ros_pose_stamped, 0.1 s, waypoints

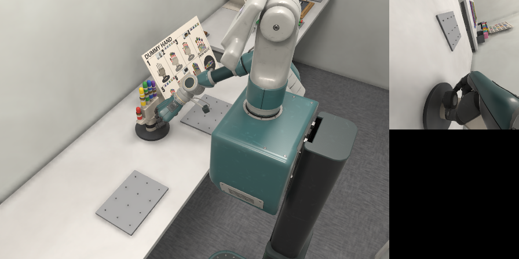R 532 -285 826, 53 -3 -84, 9 100 2, 24, tips 13 19 124, 14 71 125, 7 45 63, -10 43 56, -22 42 51. Base. Camera -84 516 1809, 35 -61 -71, -87 -50 0
pose: {position: {x: 0.5323, y: -0.2850, z: 0.8259}, orientation: {x: 0.044, y: 0.959, z: -0.005, w: 0.279}}
gripper: {position: 0.0235}
thumb: {thumb_x: 0.0134, thumb_y: 0.0192, thumb_z: 0.1243}
index: {index_x: 0.0142, index_y: 0.0709, index_z: 0.1253}
middle: {middle_x: 0.0066, middle_y: 0.0445, middle_z: 0.0629}
ring: {ring_x: -0.0101, ring_y: 0.0427, ring_z: 0.0558}
little: {little_x: -0.0218, little_y: 0.0417, little_z: 0.0509}
base: {forward: 0.0000, left: 0.0000, turn_left: 0.000}

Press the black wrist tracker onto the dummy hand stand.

pose: {position: {x: 0.5310, y: -0.2848, z: 0.8208}, orientation: {x: 0.042, y: 0.960, z: -0.005, w: 0.276}}
gripper: {position: 0.0090}
thumb: {thumb_x: 0.0166, thumb_y: 0.0438, thumb_z: 0.1183}
index: {index_x: 0.0180, index_y: 0.0470, index_z: 0.1185}
middle: {middle_x: 0.0066, middle_y: 0.0436, middle_z: 0.0632}
ring: {ring_x: -0.0102, ring_y: 0.0429, ring_z: 0.0554}
little: {little_x: -0.0210, little_y: 0.0408, little_z: 0.0511}
base: {forward: 0.0001, left: -0.0001, turn_left: 0.000}
